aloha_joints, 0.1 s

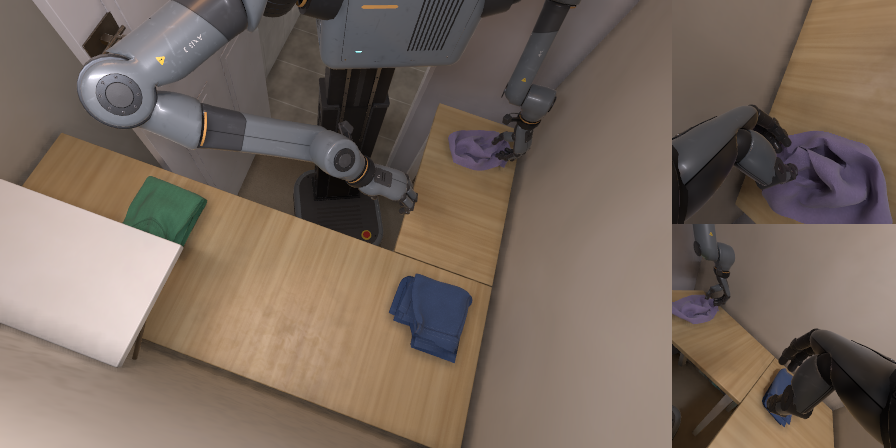R joints 60 68 -107 138 3 -22 54, 320 3 1133, 4 17 -98, 26 95 18, 50, tips 17 14 124, 27 80 125, 6 80 125, -16 80 121. L joints -56 60 -19 99 14 -18 64, 69 477 880, -37 -21 -91, -79 -44 42, 26, tips 17 -25 124, 25 -68 125, 6 -68 125, -14 -68 121. Torso joints 932. Base. Camera 634 -217 1887, -32 11 -94, 11 99 8
[-0.985, 1.046, -0.340, 1.732, 0.246, -0.319, 1.123, 0.28, 0.017, -0.025, 0.124, 0.025, -0.068, 0.125, 0.006, -0.068, 0.125, -0.014, -0.068, 0.121, 1.050, 1.189, -1.868, 2.412, 0.058, -0.386, 0.942, 0.52, 0.017, 0.014, 0.124, 0.027, 0.080, 0.125, 0.006, 0.080, 0.125, -0.016, 0.080, 0.121, 0.932, 0.000, 0.000, 0.000]

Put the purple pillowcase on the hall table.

[-0.954, 1.011, -0.355, 1.693, 0.237, -0.315, 1.113, 0.28, 0.017, -0.025, 0.124, 0.025, -0.068, 0.125, 0.006, -0.069, 0.125, -0.015, -0.068, 0.121, 1.049, 1.189, -1.868, 2.412, 0.057, -0.386, 0.942, 0.51, 0.017, 0.013, 0.124, 0.026, 0.080, 0.125, 0.006, 0.080, 0.125, -0.015, 0.080, 0.121, 0.932, 0.000, 0.000, 0.000]
